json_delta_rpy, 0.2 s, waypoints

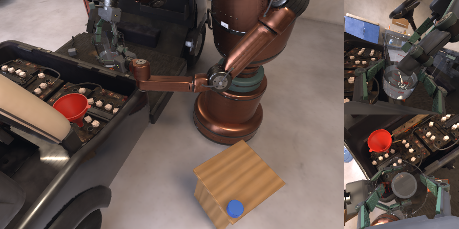R 763 -138 486, 37 18 -91, 43 -90 0, 116. L 761 -141 439, 43 -89 -14, -90 -43 0, 114. Camera 801 853 1091, -23 -59 -78, -93 36 0

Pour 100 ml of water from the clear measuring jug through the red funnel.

{"right": {"position": {"x": 0.0, "y": 1.1, "z": 1.9}, "rotation": {"roll": 0.2, "pitch": -0.2, "yaw": 0.1}, "grip": 0.72}, "left": {"position": {"x": -0.9, "y": -1.3, "z": 0.2}, "rotation": {"roll": 0.0, "pitch": -0.1, "yaw": -0.2}, "grip": 0.72}}
